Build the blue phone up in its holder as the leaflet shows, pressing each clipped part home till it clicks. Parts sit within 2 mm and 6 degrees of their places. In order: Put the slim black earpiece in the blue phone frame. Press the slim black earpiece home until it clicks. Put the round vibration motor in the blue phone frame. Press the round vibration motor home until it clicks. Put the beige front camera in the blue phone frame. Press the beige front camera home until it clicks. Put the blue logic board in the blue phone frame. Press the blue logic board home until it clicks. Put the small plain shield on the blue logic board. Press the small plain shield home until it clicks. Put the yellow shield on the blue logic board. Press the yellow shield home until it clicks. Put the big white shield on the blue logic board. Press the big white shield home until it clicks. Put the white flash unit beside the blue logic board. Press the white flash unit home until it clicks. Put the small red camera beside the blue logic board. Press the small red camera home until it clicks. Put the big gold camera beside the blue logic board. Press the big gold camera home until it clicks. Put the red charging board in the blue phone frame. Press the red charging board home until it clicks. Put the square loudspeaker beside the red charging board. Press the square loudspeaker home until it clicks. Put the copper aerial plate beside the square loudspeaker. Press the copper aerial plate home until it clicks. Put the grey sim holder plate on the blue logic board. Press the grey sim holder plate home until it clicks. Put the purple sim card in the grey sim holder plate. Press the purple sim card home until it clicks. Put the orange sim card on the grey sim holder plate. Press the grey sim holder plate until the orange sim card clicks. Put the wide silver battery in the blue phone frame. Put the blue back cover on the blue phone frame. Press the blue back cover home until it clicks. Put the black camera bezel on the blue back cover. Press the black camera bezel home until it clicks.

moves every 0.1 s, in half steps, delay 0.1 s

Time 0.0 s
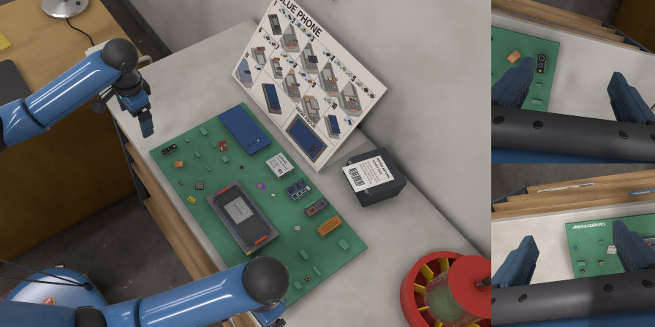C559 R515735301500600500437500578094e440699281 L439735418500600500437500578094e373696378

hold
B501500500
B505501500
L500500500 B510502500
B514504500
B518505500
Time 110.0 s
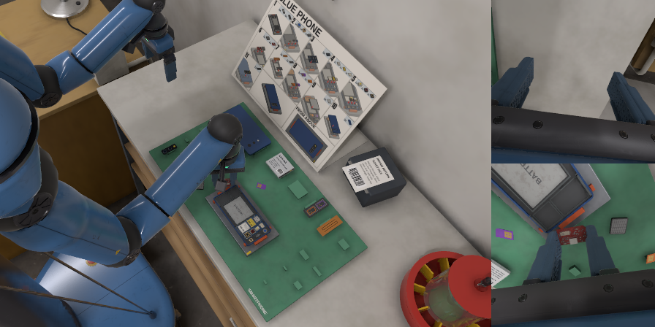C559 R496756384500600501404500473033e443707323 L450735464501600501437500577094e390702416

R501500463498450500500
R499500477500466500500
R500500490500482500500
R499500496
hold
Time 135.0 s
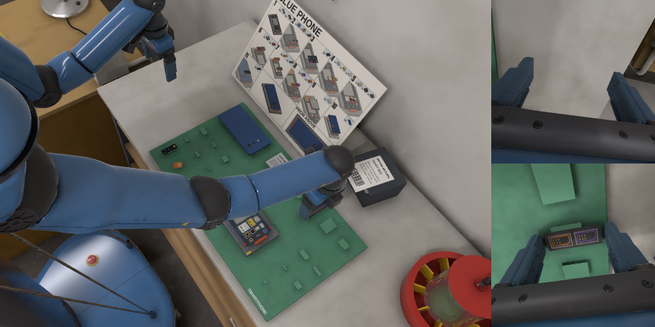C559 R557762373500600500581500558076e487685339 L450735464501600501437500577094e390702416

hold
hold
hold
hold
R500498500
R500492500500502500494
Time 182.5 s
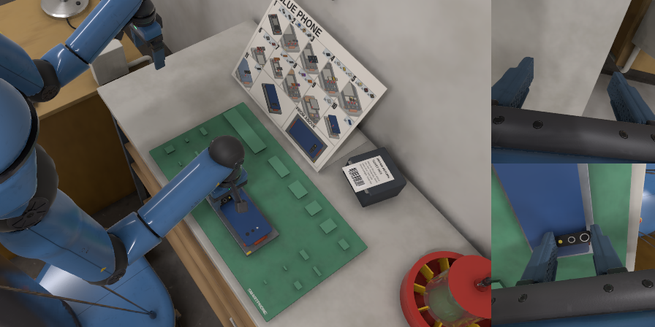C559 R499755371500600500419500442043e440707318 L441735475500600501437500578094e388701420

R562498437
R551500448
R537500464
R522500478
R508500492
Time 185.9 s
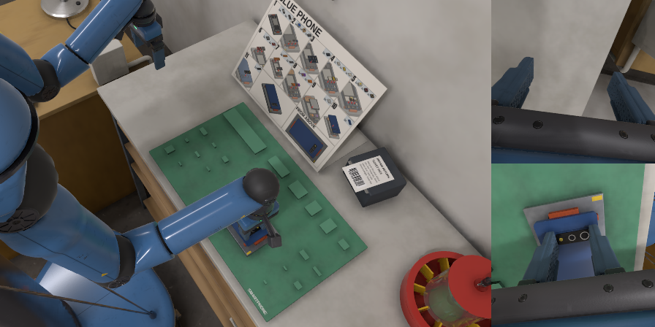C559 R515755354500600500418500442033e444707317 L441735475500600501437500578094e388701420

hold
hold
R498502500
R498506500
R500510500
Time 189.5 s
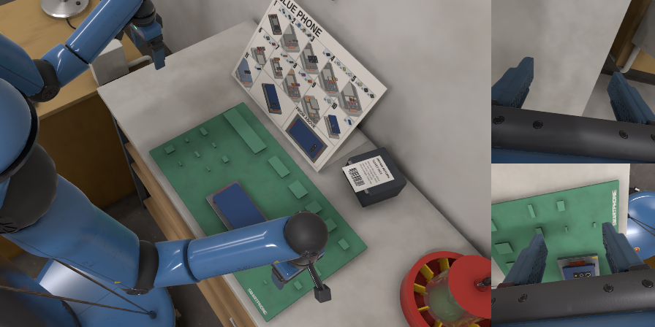C559 R535735322505600500419504442070e458704314 L441735475500600501437500578094e388701420

hold
hold
hold
hold
hold
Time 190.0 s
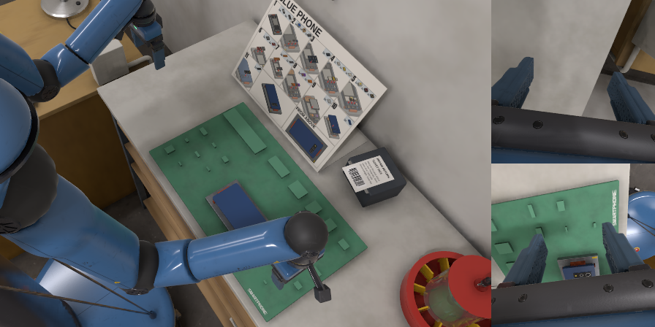C559 R535735322505600500419504442070e458704314 L441735475500600501437500578094e388701420

done
